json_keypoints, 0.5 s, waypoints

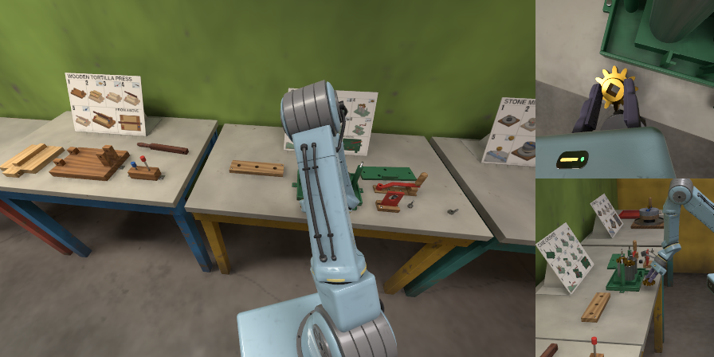R 485 -119 54, 64 8 -76, 12 -99 0, 31. Base. Camera 19 166 696, 69 -16 -71, -22 -97 0
{"arm": {"points": [408.4, -128.3, 145.2, 482.3, -93.7, 53.5, 488.5, -144.5, 53.7]}, "base": [0.0, 0.0, 0.000]}

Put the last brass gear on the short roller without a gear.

{"arm": {"points": [427.3, -175.6, 286.1, 501.9, -153.8, 194.2, 505.1, -173.5, 194.3]}}
